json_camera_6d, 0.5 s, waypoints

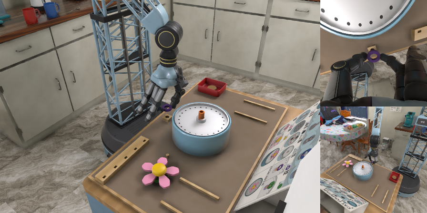R 26 -3 1021, -1 84 54, -84 29 -47, 33, tips 0 -29 176, 30 103 173, 0 27 178, -30 103 173. Camera 666, -4 -82 -58
{"arm": {"position": [0.026, -0.003, 1.021], "rotation": [0.549, 0.462, -0.697, -0.836, 0.288, -0.467], "gripper": 0.033, "thumb": [0.000, -0.029, 0.176], "index": [0.030, 0.103, 0.173], "middle": [0.000, 0.027, 0.178], "ring": [-0.030, 0.103, 0.173]}}

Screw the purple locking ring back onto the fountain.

{"arm": {"position": [0.033, -0.040, 0.984], "rotation": [0.549, 0.465, -0.694, -0.836, 0.290, -0.467], "gripper": 0.018, "thumb": [0.000, -0.021, 0.174], "index": [0.030, 0.108, 0.170], "middle": [0.000, 0.015, 0.175], "ring": [-0.030, 0.109, 0.169]}}
